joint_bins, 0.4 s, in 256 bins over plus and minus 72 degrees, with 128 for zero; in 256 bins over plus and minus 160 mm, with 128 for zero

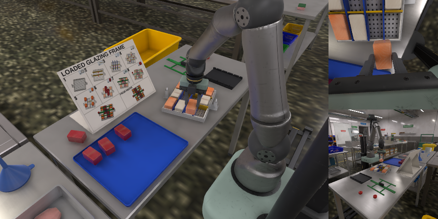R joints -13 14 -37 127 13 42 37, 394 -133 116, 0 0 -100, -94 -35 0, 41. Torso joints 521. Base. Camera -8 547 749, 48 -58 -65, -78 -63 -1

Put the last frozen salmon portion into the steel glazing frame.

143 136 128 125 136 126 112 90 128 128 128 128
